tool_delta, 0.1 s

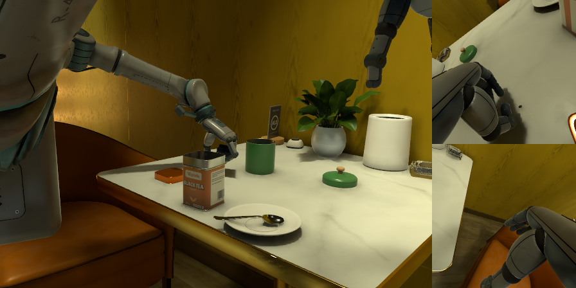R 233 10 445, 0 100 0, 95 0 30, 93, tips 15 -10 122, 21 103 119, 4 105 123, -13 105 119, -28 102 98. L 15 277 1019, -4 100 -3, -90 -2 43, 1, tips 18 -33 104, 18 -62 104, 6 -36 87, -9 -32 78, -19 -32 70. Camera 1058, 0 21 98, 100 -2 0

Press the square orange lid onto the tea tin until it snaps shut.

R500500500t500500500 L505504514500501500499t500499501i500500500m500500500r500500500l500500500
